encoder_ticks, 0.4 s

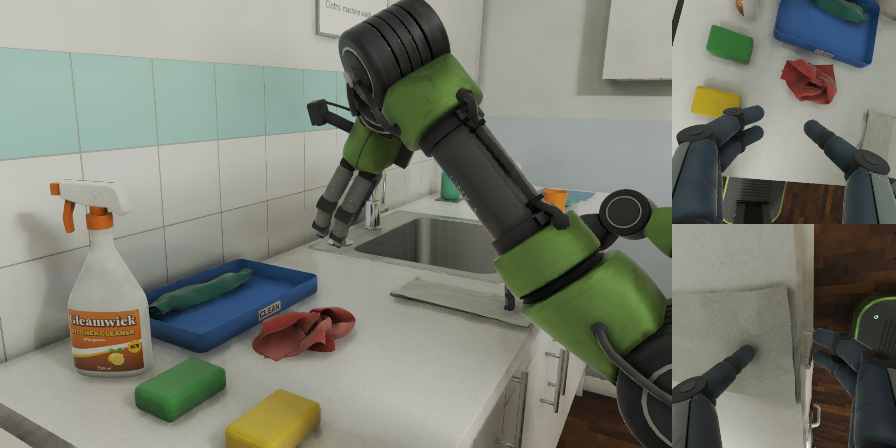R joints 15 -18 121 17 -49 160, 465 -285 5, 28 0 -96, -96 -2 -28, 57, tips 0 -38 145, 12 37 146, -12 36 146. L joints -1 20 119 45 -97 115, 610 116 232, 45 -12 -88, 13 -97 20, 40, tips 0 29 146, 12 -28 146, -12 -28 147. Torso joints 694. Base. Camera 277 647 381, 53 -82 -24, -84 -54 1
2216,1841,3430,2246,1489,3863,57,0,-38,145,12,37,146,-12,36,146,2034,2271,3399,2564,950,3353,40,0,29,146,12,-28,146,-12,-28,147,694,0,0,2048

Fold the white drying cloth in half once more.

2225,1807,3437,2283,1548,3824,48,0,-33,145,12,32,147,-12,31,146,2034,2271,3399,2564,950,3354,40,0,29,146,12,-28,146,-12,-28,147,694,0,0,2048
